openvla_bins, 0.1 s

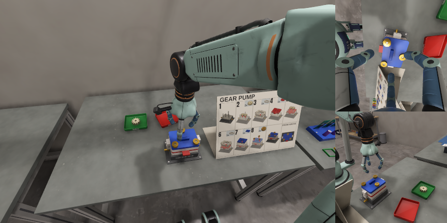R 53 60 527, 0 72 70, 19 -68 71, 73, tips 0 -51 147, 36 21 147, -36 21 147. Base. Camera 619, 0 -71 -70

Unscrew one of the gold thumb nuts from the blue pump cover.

129 127 130 128 158 157 95 128 131 128 125 127 128 131 127 128 128 128 128
